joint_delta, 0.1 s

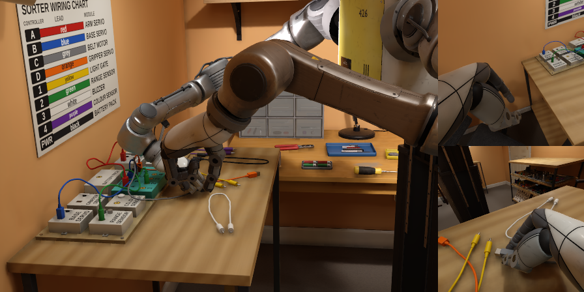R joints 47 41 -56 82 111 -99 -53, 471 -213 17, -58 -23 -78, -37 93 0, 1, tips 16 37 135, 17 62 136, 7 47 80, -11 43 71. L joints 20 69 -7 117 85 -68 22, 577 364 243, -12 -33 -94, -94 34 0, 11, tips 15 -32 134, 17 -69 135, 7 -47 80, -11 -43 71. Torso joints 761. Base. Camera 703 1172 545, -19 -94 -28, -98 21 -4

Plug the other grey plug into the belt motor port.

R500500500500500500500499t506543475i509459473m500500496r500500497 L500500500500500500500499t500500500i500500500m500500500r500500500 B500500500
